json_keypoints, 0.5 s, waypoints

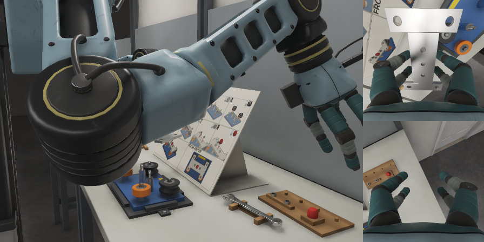R 403 -426 225, 42 -20 -88, -42 -91 0, 59, tips 19 -38 131, 19 38 131, -19 38 131, -19 -38 131. L 307 173 126, 0 0 -100, -85 -53 0, 42, tips 19 29 131, 19 -30 131, -19 -30 131, -19 29 131. Base. Camera -11 -735 353, 42 89 -19, 90 -43 0
{"right": {"points": [352.4, -402.2, 331.1, 419.8, -390.2, 225.0, 386.8, -462.0, 225.3], "thumb": [18.8, -37.7, 131.0], "index": [18.6, 37.5, 130.8], "middle": [-18.6, 38.2, 131.2], "ring": [-18.6, -38.3, 131.0]}, "left": {"points": [307.2, 173.2, 245.5, 280.4, 156.9, 125.6, 333.5, 189.7, 125.5], "thumb": [18.6, 28.7, 130.7], "index": [18.6, -29.9, 130.8], "middle": [-18.6, -29.9, 130.9], "ring": [-18.6, 28.6, 131.1]}, "base": [0.0, 0.0, 0.000]}

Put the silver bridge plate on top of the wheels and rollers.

{"right": {"points": [352.2, -402.6, 331.0, 419.7, -390.3, 224.8, 386.7, -462.4, 225.1], "thumb": [18.7, -37.9, 131.0], "index": [18.6, 37.6, 130.9], "middle": [-18.6, 37.9, 131.2], "ring": [-18.6, -38.1, 131.0]}, "left": {"points": [284.2, 39.9, 229.9, 260.3, 38.6, 110.0, 307.6, 40.8, 109.9], "thumb": [18.6, 15.8, 127.8], "index": [18.6, -9.9, 125.8], "middle": [-18.6, -9.4, 125.9], "ring": [-18.6, 8.3, 125.4]}, "base": [-0.1, 0.0, 0.000]}
